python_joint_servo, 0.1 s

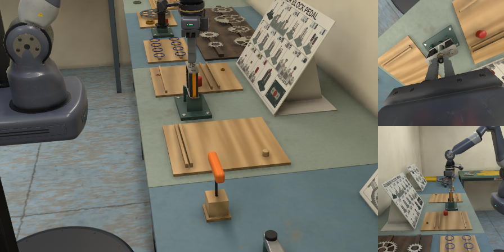R joints -2 28 92 0 60 -164, 483 15 1011, 0 0 -100, 23 97 0, 16. Torso joints 540. Base. Camera 295 -1205 1456, 13 87 -47, 99 -15 -2
arm.servo_j([-0.037, 0.497, 1.599, -0.003, 1.047, -2.868])
arm.gripper.move(0.016)
torso.move(0.540)
base.move(0.000, 0.000, 0.000)

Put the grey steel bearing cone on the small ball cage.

arm.servo_j([-0.036, 0.500, 1.602, -0.004, 1.041, -2.868])
arm.gripper.move(0.012)
